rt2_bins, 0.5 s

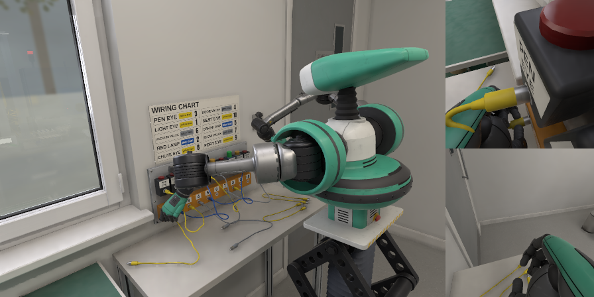R 447 -198 282, 44 -30 -85, -57 -82 0, 10, tips 17 29 106, 17 65 108, 6 43 74, -10 40 66, -21 39 59. L 582 322 87, 44 -20 -87, 10 -96 27, 0, tips 15 -38 105, 18 -60 108, 7 -45 63, -10 -43 56, -22 -42 51. Base. Camera -372 810 666, 74 -61 -27, -65 -76 -5

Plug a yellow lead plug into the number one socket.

0 128 128 128 128 128 128 227 128 128 128 128 128 128 128 128 128 128 128 128 128 128 128 124 128 128 128 128 128 255 128 128 128 128 128 128 128 128 128 128 128 128 128 128 128 128 128 128
